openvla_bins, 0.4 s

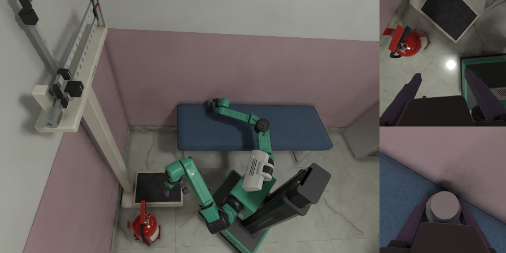R 160 -176 1693, -38 -5 93, 87 -37 33, 51. L -83 313 1070, -8 56 82, 67 -58 46, 80. Camera 1750, 8 -56 -82

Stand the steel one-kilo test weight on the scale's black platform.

128 124 119 128 128 128 130 128 128 128 128 128 128 255
